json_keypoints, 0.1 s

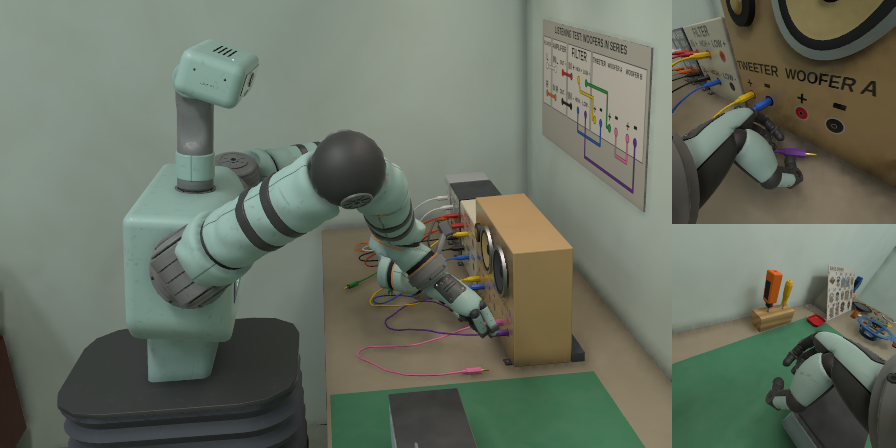R 493 -178 995, 38 25 -89, 45 -89 -6, 12, tips 14 23 90, 14 56 92, 5 37 62. L 552 228 816, 57 -34 -75, -51 -86 0, 15, tips 14 -21 90, 14 -59 91, 5 -37 62. Base. Camera 288 -1239 1562, -1 94 -33, 100 -2 -9
{"right": {"points": [446.8, -208.5, 1101.6, 485.9, -164.4, 995.9, 500.0, -192.6, 994.1], "thumb": [14.2, 22.5, 90.1], "index": [14.4, 56.5, 91.8], "middle": [5.4, 36.9, 62.0]}, "left": {"points": [483.4, 268.1, 905.7, 543.1, 212.8, 815.9, 560.7, 242.5, 815.9], "thumb": [13.7, -20.5, 90.2], "index": [14.4, -58.7, 91.0], "middle": [5.3, -36.7, 62.2]}, "base": [0.0, 0.0, 0.000]}

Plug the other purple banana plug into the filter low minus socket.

{"right": {"points": [446.6, -208.5, 1101.7, 485.7, -164.2, 996.0, 499.9, -192.5, 994.2], "thumb": [14.2, 22.3, 90.1], "index": [14.3, 56.6, 91.8], "middle": [5.4, 37.0, 62.2]}, "left": {"points": [491.3, 270.2, 894.0, 551.2, 215.0, 804.2, 568.7, 244.8, 804.2], "thumb": [13.8, -20.1, 90.1], "middle": [5.3, -36.5, 61.9]}}
